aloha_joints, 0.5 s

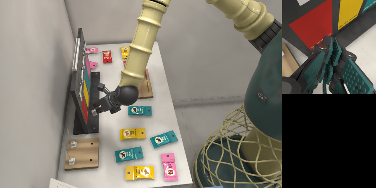R joints 130 12 25 105 82 55 -30, 836 -211 150, 47 -47 -75, -85 -47 -24, 3. Torso joints 604. Base. Camera 836 439 951, -19 -63 -75, -96 28 0
[2.276, 0.208, 0.433, 1.825, 1.423, 0.958, -0.522, 0.03, 0.604, 0.000, 0.000, 0.000]

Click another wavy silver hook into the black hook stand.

[2.348, 0.182, 0.127, 2.132, 0.572, 1.105, -0.128, 0.00, 0.605, 0.000, 0.000, 0.000]
